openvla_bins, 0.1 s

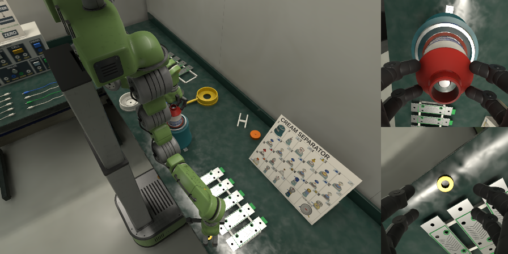R 77 430 1010, 2 64 77, 1 -77 64, 74, tips 19 -45 146, 18 45 146, -18 45 146, -18 -45 147. L -84 -82 1245, 2 64 77, 77 -50 40, 57, tips 18 37 137, 18 -36 136, -18 -36 136, -18 36 136. Base. Camera 1919, -2 -64 -77

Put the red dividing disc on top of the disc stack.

128 128 128 128 128 128 151 128 128 128 128 128 128 128 128 128 128 128 128 129 131 131 128 128 128 86 128 127 127 128 128 128 128 127 128 128 128 128 128 128 128
